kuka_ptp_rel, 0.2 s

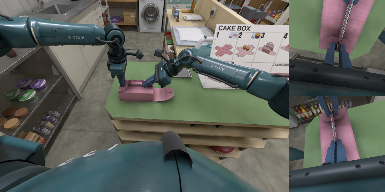R joints 78 18 -88 76 -60 52 -58, 493 91 956, -13 75 -64, 99 17 0, 3. L joints 102 42 -109 99 -82 78 -26, 476 194 961, 0 0 -100, -99 -17 0, 12. Torso joints 406. Base. Head 12 49. Camera 105 15 1330, 64 13 -76, 20 -98 0

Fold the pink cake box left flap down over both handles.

R: PTP_REL {A1 -0.03, A2 -0.03, A3 0.03, A4 -0.11, A5 0.04, A6 0.06, A7 -0.07}
R: GRIP(3.2)
L: PTP_REL {A1 -0.44, A2 -0.17, A3 -0.14, A4 -0.03, A5 -0.34, A6 -0.40, A7 0.18}
